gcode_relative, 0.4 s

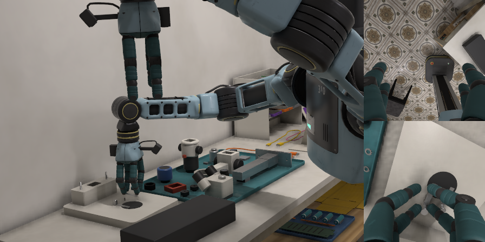R 523 -381 59, 0 1 -100, 31 95 1, 8, tips 19 -12 131, 19 12 131, -19 12 131, -19 -12 131. L 494 237 430, 0 0 -100, 0 -100 0, 112, tips 19 66 131, 19 -66 131, -19 -66 131, -19 66 131. Base. Camera 526 1186 567, -9 -97 -20, -99 11 -5

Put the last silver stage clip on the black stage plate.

T1 G91 G1 X-0.2 Y-0.1 Z-4.7 A0.0 B0.0 C0.0 S7.6
